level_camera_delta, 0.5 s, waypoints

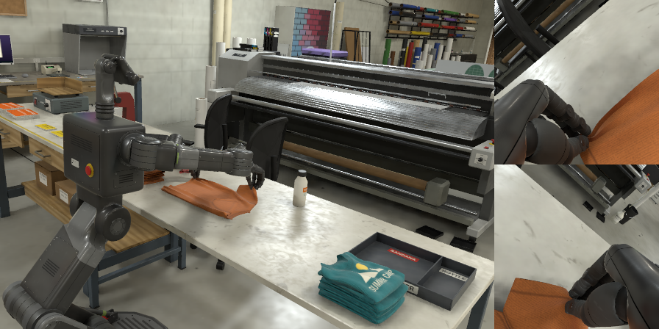R 68 725 1900, 6 100 7, 66 -10 75, 0, tips 13 40 125, 16 54 126, 2 49 126, -12 47 122, -27 49 109. L -211 744 2049, 7 99 8, -65 10 -75, 0, tips 14 -39 124, 23 -50 126, 5 -51 125, -12 -47 122, -28 -49 109. Base. Camera 778, 2 31 95, 100 -6 0

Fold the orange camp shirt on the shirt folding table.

R479462474508500493500t506532485i503481492m502490494r500500500l500500500 L492487494508500493500t504472487i496517492m500509495r500500500
